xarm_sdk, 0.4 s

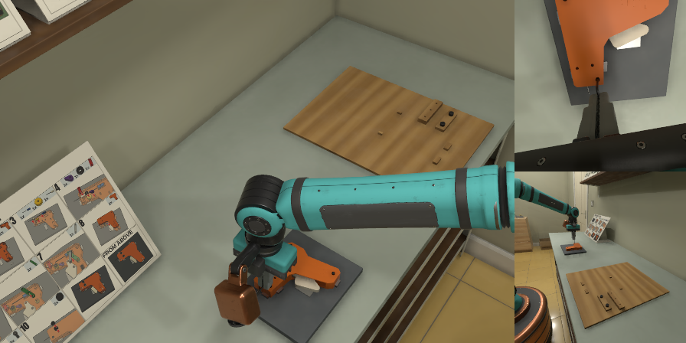R 483 401 82, 0 2 -100, -90 -44 -1, 2. Camera -65 717 1060, 60 -34 -73, -53 -85 -4
arm.set_servo_cartesian([483.4, 400.9, 81.5, -179.5, 0.9, -63.6])
arm.set_gripper_position(14)

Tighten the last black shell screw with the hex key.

arm.set_servo_cartesian([497.0, 402.4, 81.1, -179.4, 0.8, -108.0])
arm.set_gripper_position(0)
